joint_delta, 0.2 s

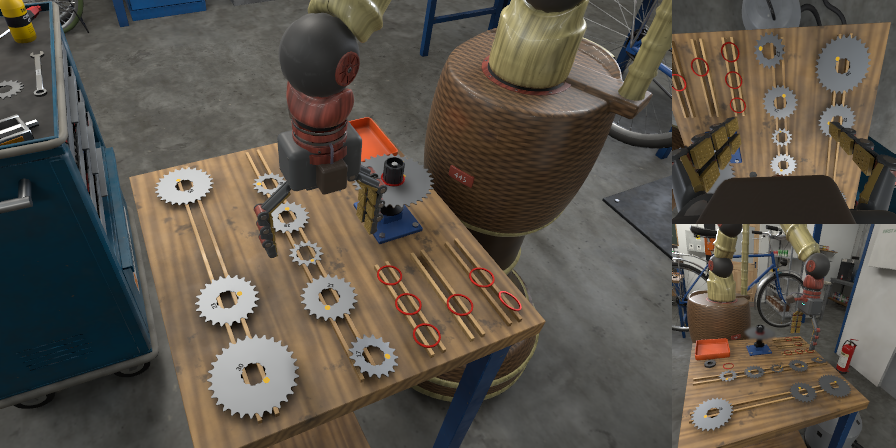R joints -3 25 23 83 0 49 -65, 657 38 140, -1 0 -100, 93 -36 -1, 132. Torso joints 255. Base. Camera 1000 391 668, -51 -48 -71, -71 71 3

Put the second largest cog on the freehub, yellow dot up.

R493579480417501517506500
